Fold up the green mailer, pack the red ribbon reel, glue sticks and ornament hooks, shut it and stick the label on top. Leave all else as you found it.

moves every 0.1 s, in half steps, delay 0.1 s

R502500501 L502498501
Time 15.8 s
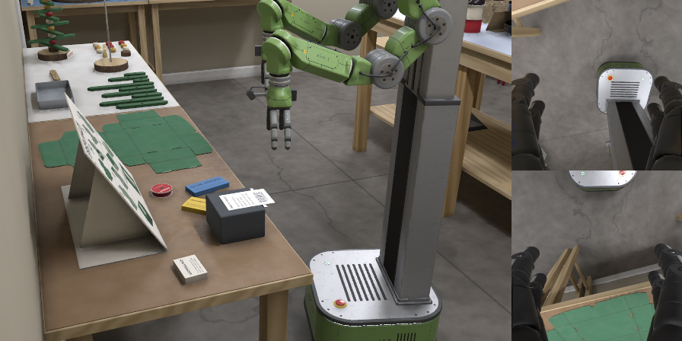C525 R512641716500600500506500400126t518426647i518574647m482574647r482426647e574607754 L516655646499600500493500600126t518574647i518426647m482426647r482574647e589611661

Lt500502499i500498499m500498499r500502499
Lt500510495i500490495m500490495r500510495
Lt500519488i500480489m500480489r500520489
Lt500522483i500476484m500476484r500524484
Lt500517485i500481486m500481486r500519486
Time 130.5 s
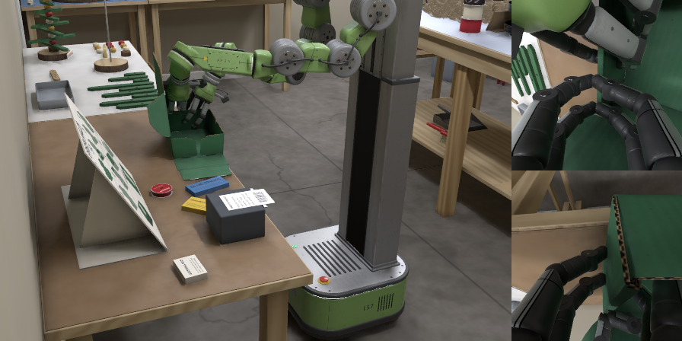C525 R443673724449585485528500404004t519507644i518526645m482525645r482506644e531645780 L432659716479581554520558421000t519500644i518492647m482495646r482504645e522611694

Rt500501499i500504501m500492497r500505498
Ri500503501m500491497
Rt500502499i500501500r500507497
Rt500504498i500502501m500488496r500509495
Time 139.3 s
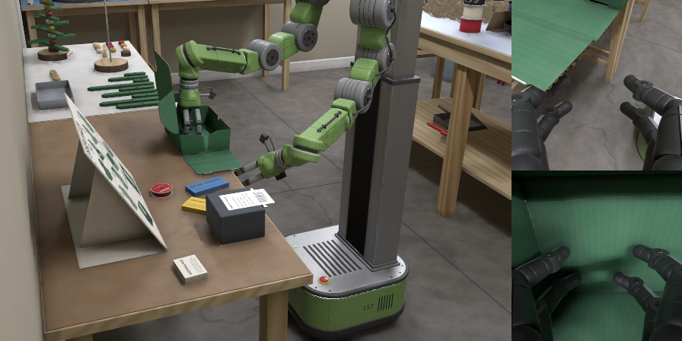C525 R444677708493600496535499406059t519469645i518543645m482521643r482480643e506627759 L495690653440557556568501573061t519538647i518461647m482461647r482538647e573638682

Rt500494503i500488500m500510505r500489505
Rt500486506i500508505m500517507r500482507
Rt500482507i500516506m500518505r500482505
Rt500481507i500518506m500515504r500485504 L501492496495506504500
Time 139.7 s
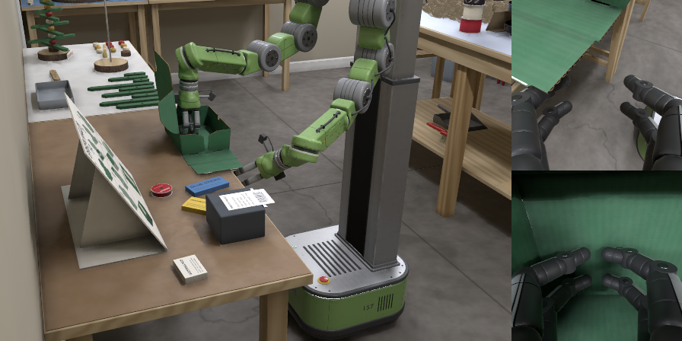C525 R444679708493600497535499406012t519486640i518513640m482516643r482484643e506627759 L495691653440557556568501573061t519538647i518461647m482461647r482538647e573638682

Rt500481505i500518505m500513502r500488502 L501482489488512510500
Rt500483505i500516505m500510502r500490502 L498468486480522518500
Ri500515504m500509501r500492501 L496458487471534527500
Rt499486504i500515504r500493501 L493450490464542534500
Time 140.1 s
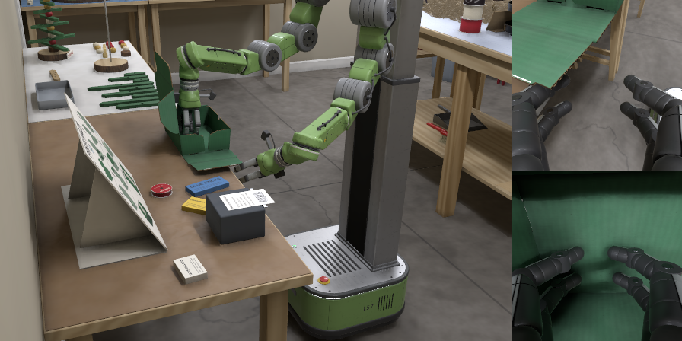C525 R444678708492600497535500406026t519478642i518520642m482528645r482471645e506627759 L495687651440557557574512566061t519538647i518461647m482461647r482538647e572637681

Rm500506501 L486446494459546537500
Rt500486504i500514504 L474442497457550540500
Ri500514504m500504501r500496501 L462438499456552542500
Rm500504501 L454438507456552542500i500500499
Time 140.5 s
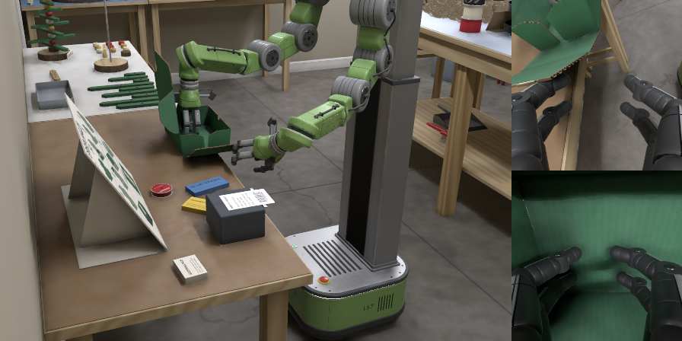C525 R444678708492600497535500406031t518476643i518523643m482533646r482467646e506627759 L492675649444558560582550528060t519538647i518462647m482461647r482538647e569634677

L451440517456552542500
Ri500513503 L445444526456552542500
L441448534456550540500
Re508514506 L442456542456548540500i500498500e470506503
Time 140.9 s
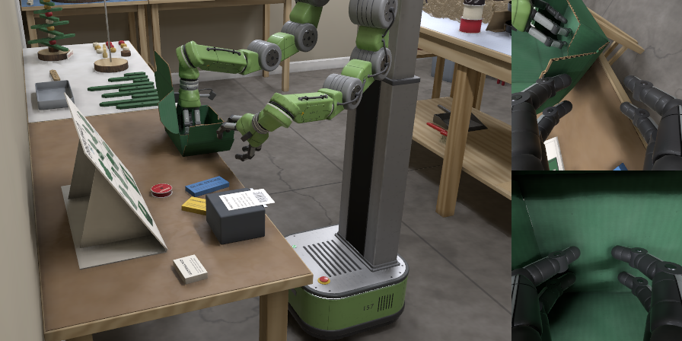C525 R444678708492600497535500406034t519474644i518525643m482534646r482465646e506627759 L481662652449561561562575477059t519538647i518463646m482461647r482538647e562632674

L447464547459544537500
L457472552469530528500i500497501
L465480552478514519500
L476492545484500511500i500497501
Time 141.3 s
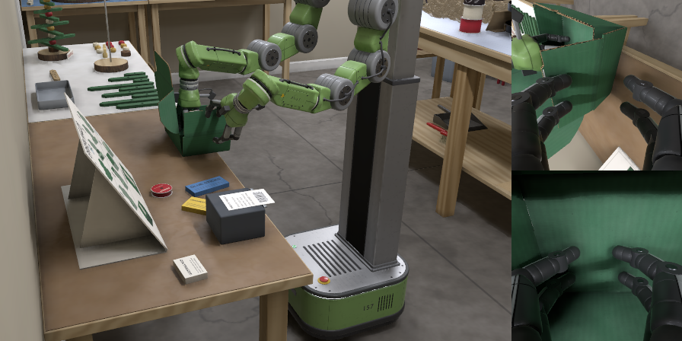C525 R444678708492600497535500406035t519474644i518525643m482534646r482465646e506627759 L471653662451565558528574439059t519538647i518463646m482461647r482538647e557633677

Rr500498500 L484500536487492506500
L487508533489490505500i500497500
L488510531489492505500
L494508521492494502500
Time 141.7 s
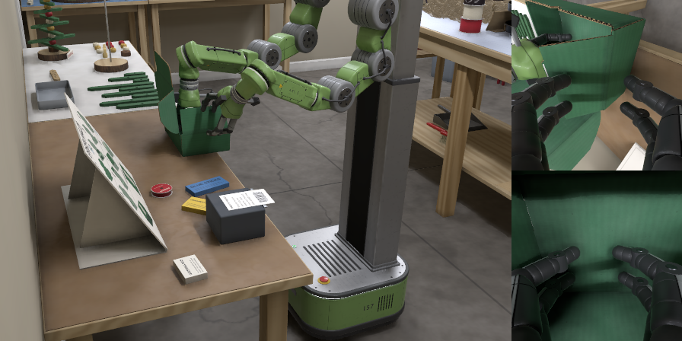C525 R444678708492600497535500406035t519474644i518525643m482534646r482464646e506627759 L467653670445568549524569432060t519538647i518463647m482461647r482538647e559637683

L496504509
hold
hold
L496510509494496502500t500496500i500502501m500503500r500497500
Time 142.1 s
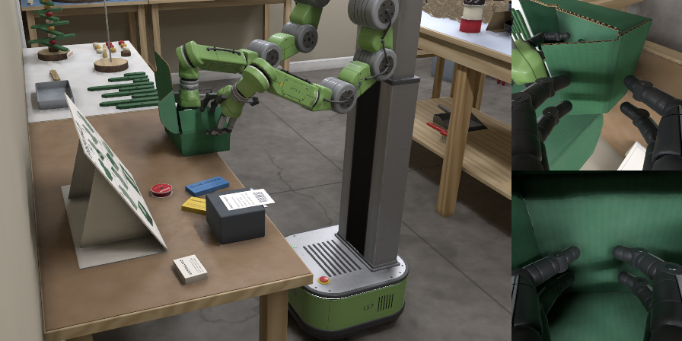C525 R444678708492600497535500406035t519474644i518525643m482534646r482464646e506627759 L466654673443569546525567430060t519538647i518462646m482461647r482538647e561639686

L493518519487492504500t500496499i500506500m500506499r500494499
L494522521480490504500t500485497i500523496m500522496r500478496
L494522516476490503500t500473492i500540487m500538487r500462487
L497520511468492499500t500466487i500547478m500544479r500456479
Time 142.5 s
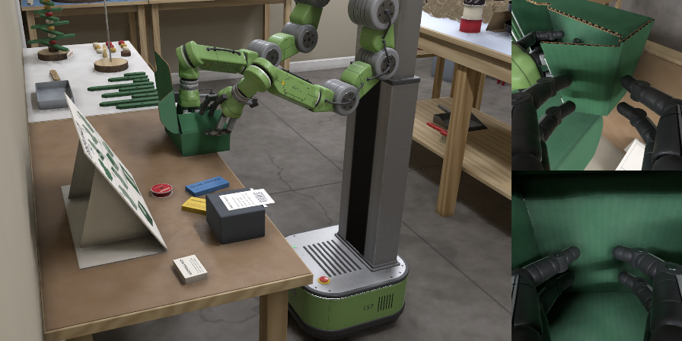C525 R444678708492600497535500406035t519474644i518525643m482535646r482464646e506627759 L465657675440571537527562426048t519532646i518467646m482469646r482530646e564642690

L497518511463494494500t500505503i500490504m500488504r500513504
L492520515462496492500t500513504i500471510
L489524518466498491500t500518505i500461514m500477508
L485536519467498489500t500507501i500455514
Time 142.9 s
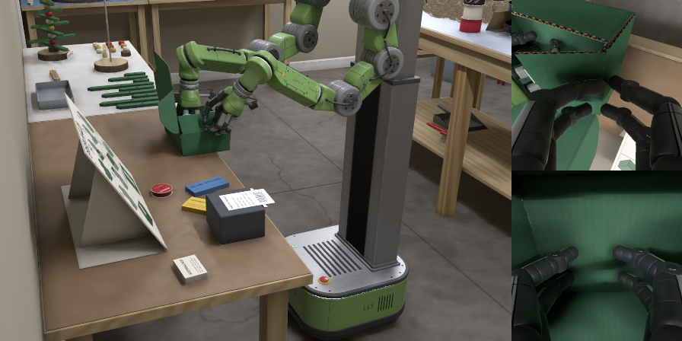C525 R444677708492600497535500406039t519472644i518526644m482535646r482463646e506626759 L465659675440579514532540414010t519525646i518499634m482481644r482520644e566644694

L484546517467498487500t500499500i500452514
L484554515466498485500i500447514
L481564514468498484500i500445514
L488576508471498486500i500453508
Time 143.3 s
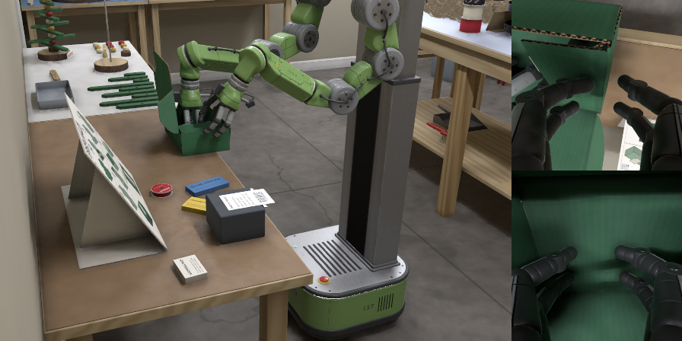C525 R444677708492600497535500406041t518471645i518528644m482536647r482463646e506627759 L463660678446584493534515407032t519531647i518482638m482471647r482530647e563643698

L494586502473498487500t500496499i500484507m500503500r500497500
R493506496 L491506496499500498500t500501499i500500507m500499500r500501500
Li500501509
R491508498t500495501 Li500502505
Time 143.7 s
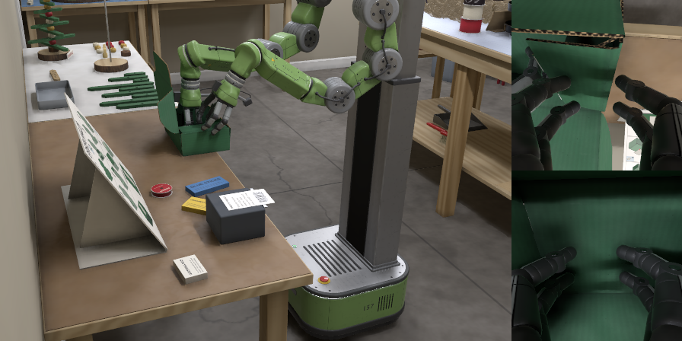C525 R444677708493600497535500406047t519468646i518531645m482536647r482463646e506626759 L462659679448584488535508407050t519528646i518462644m482472647r482529647e561643698

Li500505504
Li500506503
Lt500499501i500502501r500499500
R501516502 L503518495493498496500i500507498
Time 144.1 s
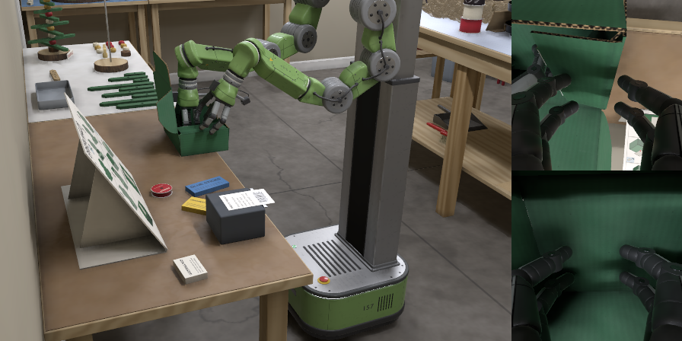C525 R443677708493600497535500406053t519465646i518534646m482536647r482463646e506626759 L460658679447584488535508407052t519531646i518463649m482470647r482531647e561643698

R501524502 L504516491492498494500t500497500i500510497m500505499r500495499
R501526502 L506516486494498493500t500493498i500517496m500511497r500489497
L508516483t500490497i500523495m500515496r500485496
Lt500503500i500512499m500496501r500504501
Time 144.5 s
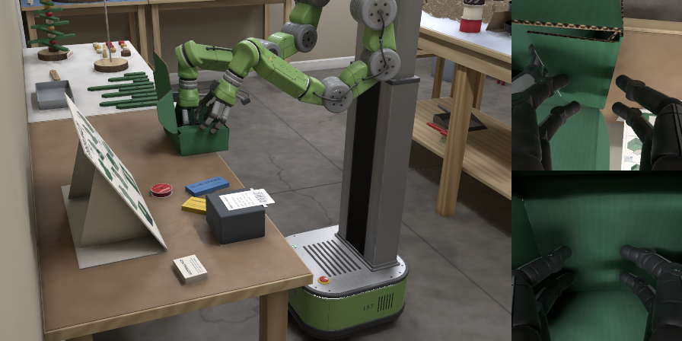C525 R443677708493600497535500406054t519465646i518534645m482536647r482463646e505626759 L461659678448584486536506407052t519527646i518460647m482474645r482526646e561642698

R502526501 L505518488i500512500
Li500512500
Lt500502501i500515500
Li500517499
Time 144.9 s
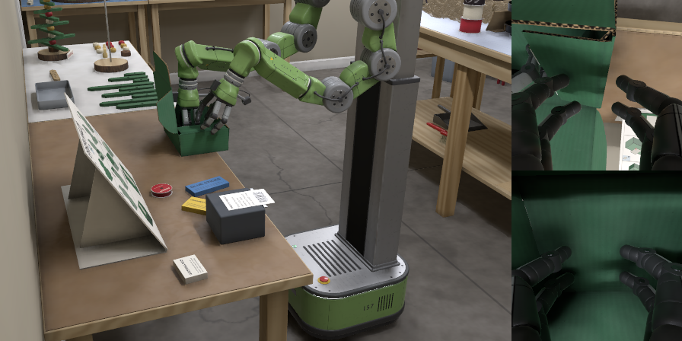C525 R443677708493600497535500406054t519464646i518534645m482536647r482463646e505626758 L462658677448584486536507407053t519530646i518461647m482472646r482528646e561642698

L502516493i500519498
L504510493499500496500i500521498
L504504493499500498500i500522498
L504498491499500498500i500521497
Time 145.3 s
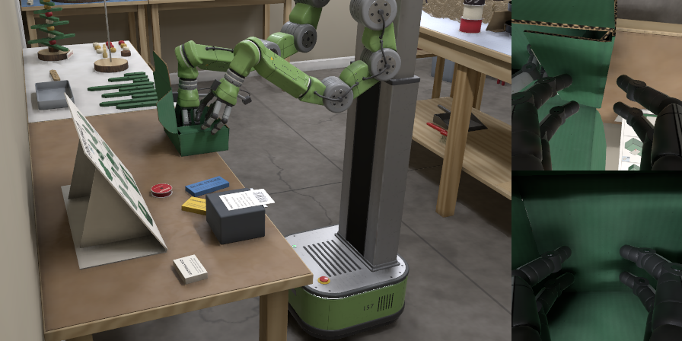C525 R443677708493600497535500406054t519464646i518534645m482536647r482463646e505626758 L462658677448584487536508407047t519530647i518467647m482471646r482529646e561642698

L502498493
Li500506499
R501526504 Li500500501
Li500495501
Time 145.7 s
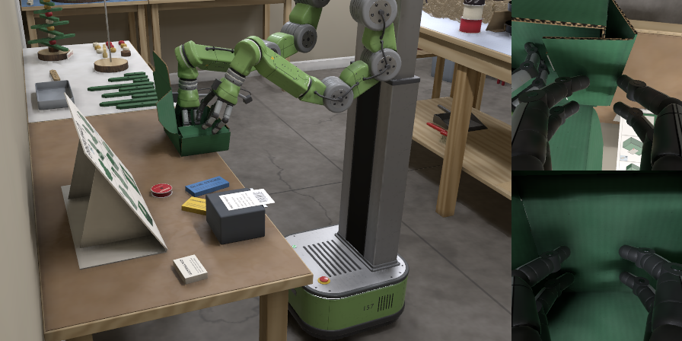C525 R443677708493600498535500406054t519463646i518533645m482536647r482463646e505626758 L462657675448585486536507407030t519530647i518484644m482471646r482529646e561642698

Li500492502
Li500490502
Li500490502
Li500491501
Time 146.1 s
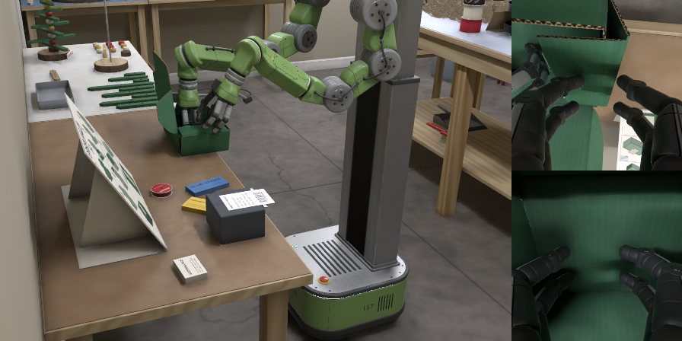C525 R443677708493600498535500406054t519463646i518533645m482536647r482463646e505625758 L463657675449585486536507407037t519530647i518477646m482471646r482529646e561642698

Li500492501
L498502501i500493501
hold
hold
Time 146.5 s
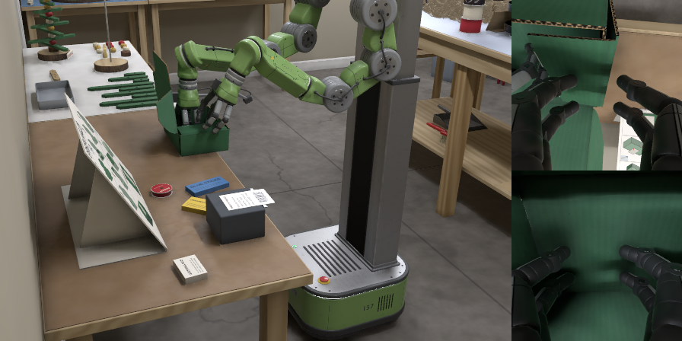C525 R443677708493600498535500406054t519463646i518533645m482536647r482463646e505625758 L463657675449585486536507407045t519530647i518469647m482471646r482529646e561642698

hold
hold
L499510496t500497500i500501500m500502500r500498500
L500518492498500499500t500496499i500505499m500505499r500495499
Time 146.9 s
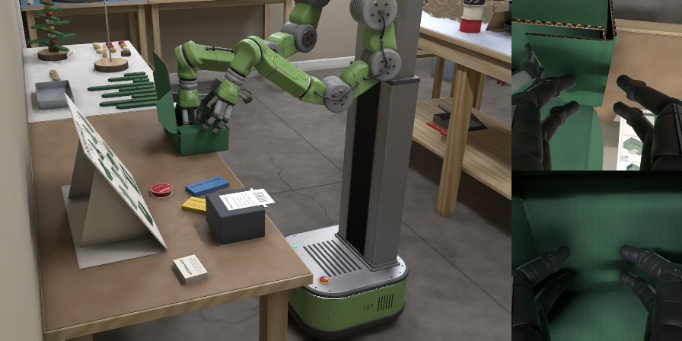C525 R443677708493600498535500406054t519463646i518533645m482536647r482463646e505625758 L463657675449585486536507407046t519530647i518468647m482471646r482529646e561642698

L499522490495500497500t500486496i500521494m500520494r500480494
L498524492493500498500t500481493i500530490m500527490r500473490
L499530496t500475490i500542483m500534484r500466484
L501534498495500497500t500482492m500524489r500476489
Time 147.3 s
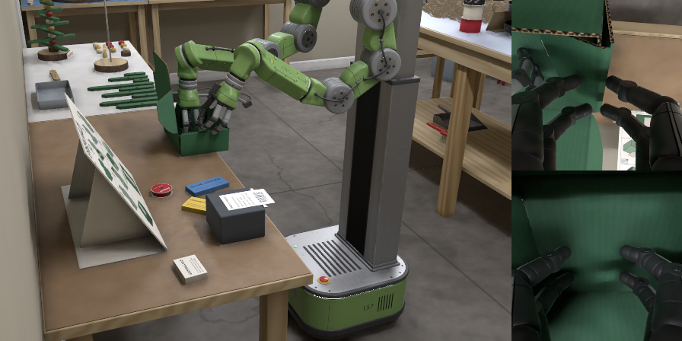C525 R443677708493600497535500406054t519464646i518534645m482536647r482463646e505625758 L462661675449585484536505407021t519515642i518478644m482492639r482508639e562643698

L500534500495500497500t500490498i500521493m500510498r500490498
L501534502494500495500t500499502i500508499m500502502r500498502
L500534500t500504504i500501502m500495504r500505504
Lt500504503i500498503m500492504r500507504
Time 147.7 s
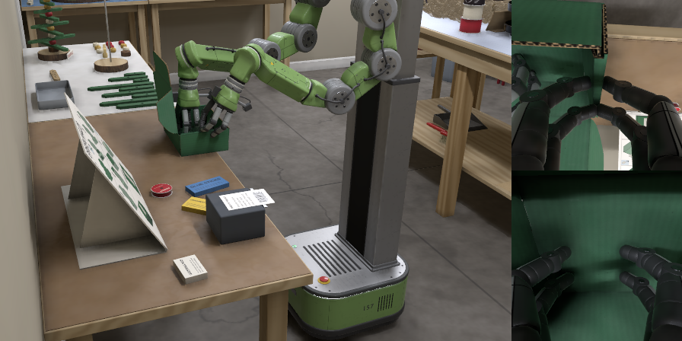C525 R443677708492600497535500406054t519464646i518534645m482536647r482463646e505626758 L462663675449584482536502407008t518512643i518487642m482495640r482506641e562644699

L501534498499500496500t500504502i500497503m500490505r500508503
Lt500501501i500500501m500492505r500506503
L501532498t500507502i500492503m500480508r500517506
Li500493502m500476509r500520507
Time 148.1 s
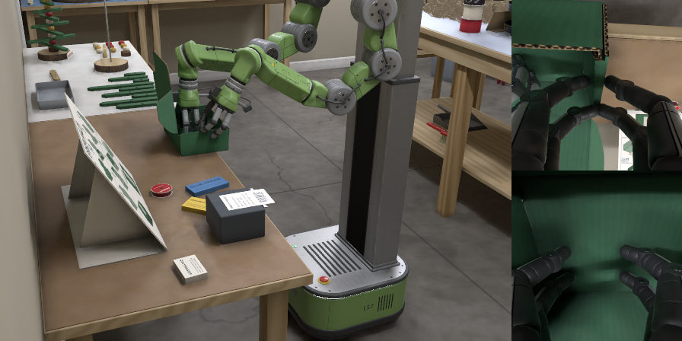C525 R443677708492600497535500406054t519464646i518534645m482536647r482463646e505626758 L462663675448583481536501407015t518515645i518484645m482495640r482508641e563645699

Lm500473509r500523507
Lt500501500i500501500m500472510r500504501
L502524501499496498500t500503500i500498500m500465510r500500499
L504514507495488506500t500500499i500500499m500464510r500495499
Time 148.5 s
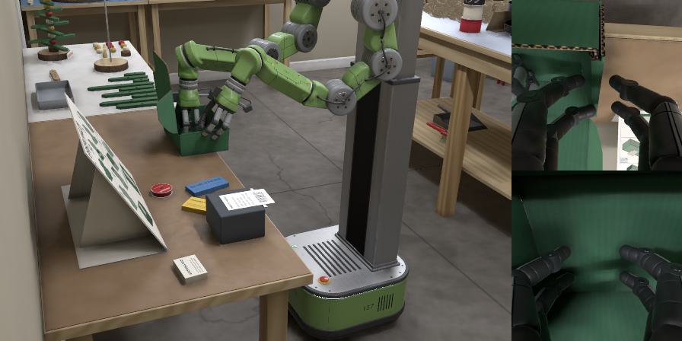C525 R443677708492600497535500406054t519463646i518533645m482536647r482463646e505626758 L463663674448583480537501407026t518521647i518479647m482492640r482526648e563645699

L505510511493480512500t500505500i500495500m500457508r500501499
L505500509490474515500m500483502
L504498507493476510500i500496500m500509498
L502502506499480502500m500517497
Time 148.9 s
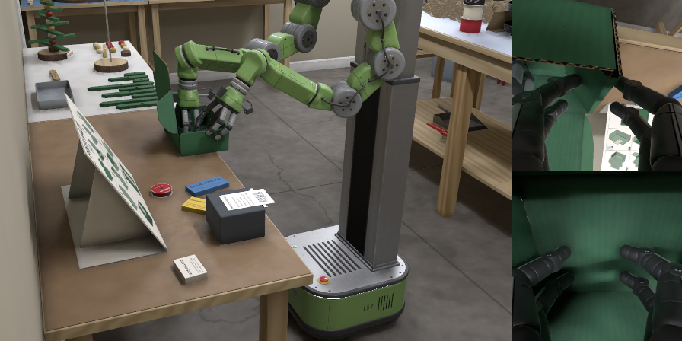C525 R443677708493600497535500406054t519464646i518534645m482536647r482463646e505626758 L464663676444576467551501414036t518526647i518474647m482456649r482525646e569647701

L501502502500486500500m500514498r500501500
hold
L498502501499498498500i500501500
Li500502500
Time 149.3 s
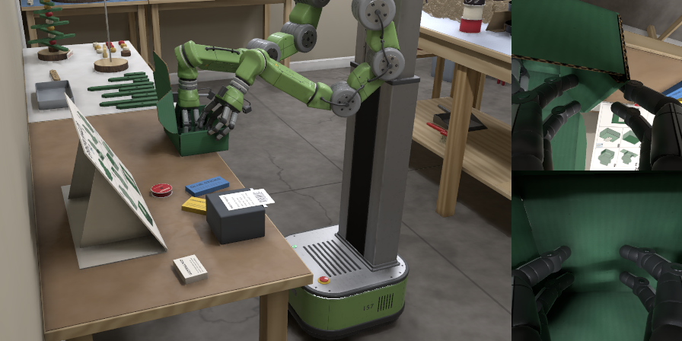C525 R443677708493600497535500406054t519464646i518534645m482536647r482463646e505625758 L465663676446576463558501418039t518526647i518471647m482473647r482526646e569647702

hold
Li500502500
L497512497505504494500
L494524493509510487500t500499500i500501500m500501500
L492532494508514483500i500503500r500499500
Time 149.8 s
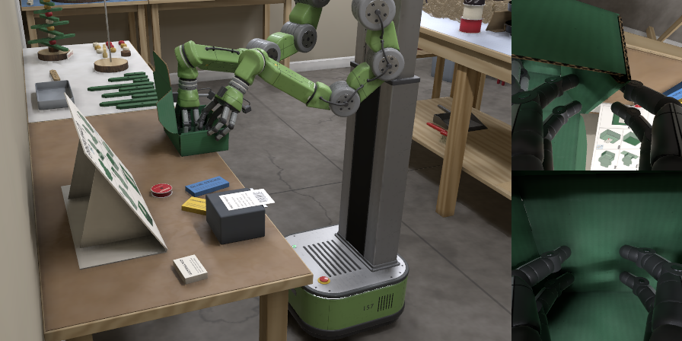C525 R443677708493600497535500406054t519464646i518534645m482536647r482463646e505625758 L464664676448577464557501418038t518526647i518472647m482473647r482526646e568647702

L491532496502516485500i500501500m500502500
L491532498499520488500t500499500i500502500m500503499
L489528499497522490500t500493498i500509498m500510497r500491498
L491522498496518493500t500494498r500492498
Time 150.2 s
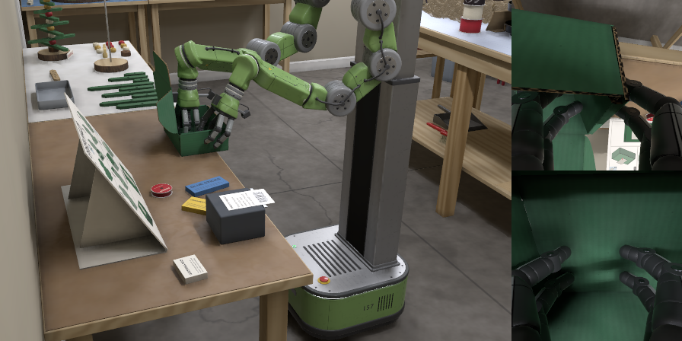C525 R443677708493600497535500406054t519464646i518534645m482536647r482463646e505625758 L463671676453584472546497411037t518525647i518472647m482475647r482526646e564646701

L494512500497514497500t500494499i500510498m500508498r500492498
L498506494500508500500t500495499i500509498m500507498r500494498
L502504487504502501500i500509498m500506499r500494499
L504504484504500501500t500496498i500511497m500507498r500494498
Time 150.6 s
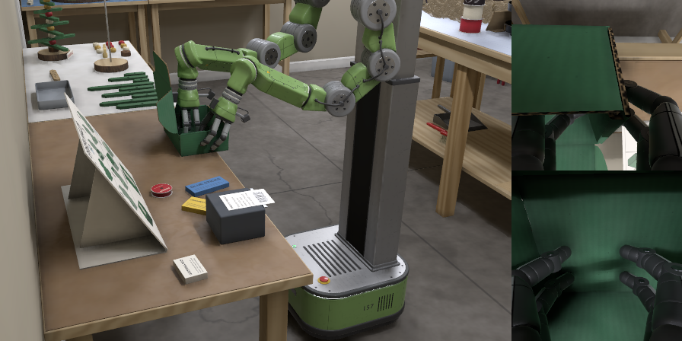C525 R443677708493600497535500406054t519464646i518534645m482536647r482463646e505625758 L462673676452585477536495407024t518518645i518477645m482484644r482518644e564646700

L504506486i500512497m500509497r500494498
L503506489t500497499i500514496m500510497r500493498
L503504489t500496499i500515495m500512496r500492497
Li500517495m500513496r500491497
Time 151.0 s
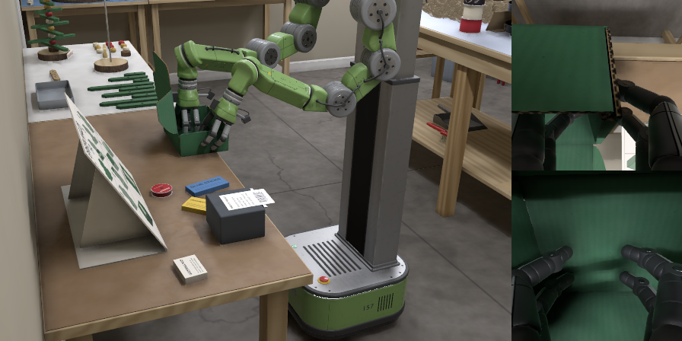C525 R443677708493600497535500406054t519466646i518536645m482536647r482463646e505625758 L462673675451585479536498407022t518515644i518477645m482483645r482515644e564646699

Lt500496498i500518494m500514494r500491496
Lt500495498i500519494m500516494r500490496
Lt500494498m500516494r500489496
Lt500494498i500518494m500516494r500488495
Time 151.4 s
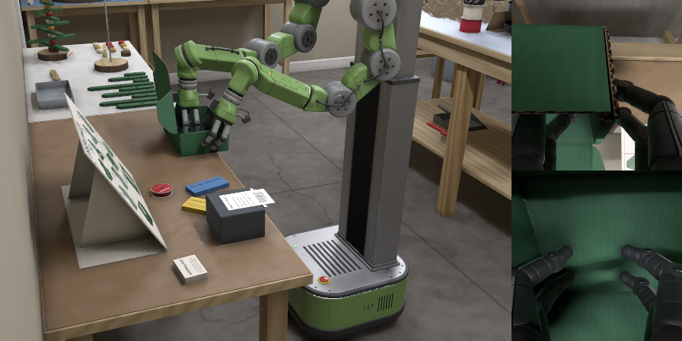C525 R443677708493600497535500406054t519466646i518536645m482536647r482463646e505625758 L462673675451585479536498407018t518513643i518480645m482485644r482513643e564646699

Lt500494497i500518493m500517493r500487494
Lt500494497i500517493m500517493r500487494
Lt500493497i500516493m500517492r500486494
Lt500490497i500517493m500520492r500483493
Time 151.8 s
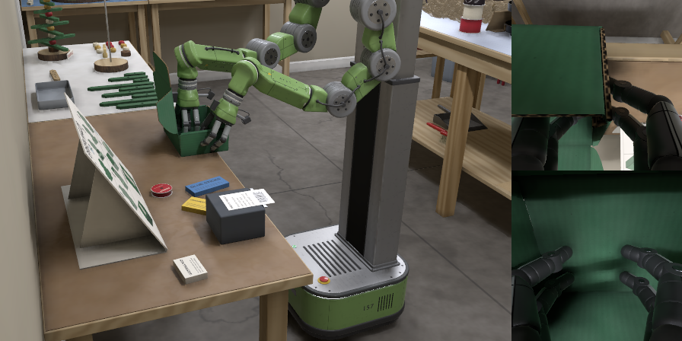C525 R443677708493600497535500406054t519465646i518535645m482536647r482463646e505625758 L462674674452585479536497407005t518510642i518489642m482489643r482510642e564646699

Lt500489497i500518492m500521491r500482492
Rt500501501i500497502m500496500r500504500 Lt500489496i500520491m500522490r500481491
R504512501t500509500i500487500m500486498r500515499 Lt500488495i500521490m500524488r500480490
R507490496499500502500t500522496i500473495m500470493r500531493 L501502498t500488494i500522489m500525487r500479489
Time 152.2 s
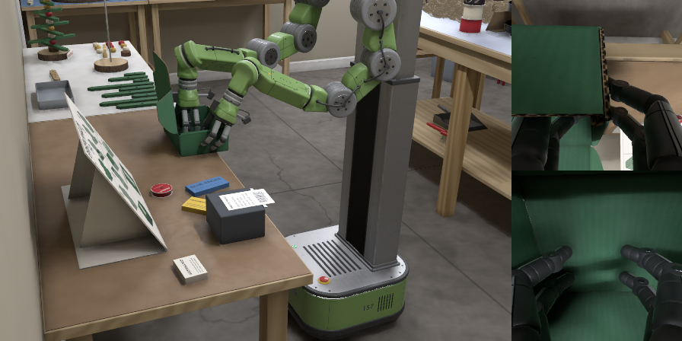C525 R443677707493600497535500406054t519465646i518535645m482534647r482465646e505625758 L462674674452585479536497407004t518509643i518489643m482489644r482509643e564646699

R505456488t500537488i500460485m500455481r500547481 Lt500487493i500523487m500526486r500478488
R500414477t500534485i500462481m500457477r500544476 Lt500486492i500524487m500526485r500477487
R502400466489500497500t500523490i500475487m500471484r500529484 Lt500485492i500525486m500527485r500476486
R509408454472498489500t500489507i500511509m500509508r500491508 Lt500484491i500526485m500528483r500475485
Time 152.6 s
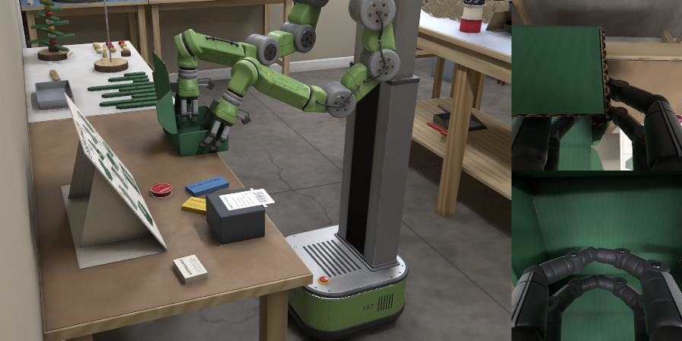C525 R443665703492600495535498406000t519495639i518505637m482505639r482496639e505621757 L462674674452585478536497407003t518509643i518489643m482490644r482509643e565647699

R514434440450498479500t500491507i500510509m500508507r500492507 Li500527484m500529483r500474485
R518458428430500468500t499495505i500507507m500505505r500496505 Lt500483490i500528483m500530482r500473484
R517478443440500472500t499501502i500500503m500499502r500501502 Lt500482490i500529482m500531481r500472483
R507490475469500488500t500504501i500496501 Lt500481489i500530481m500531480r500471482
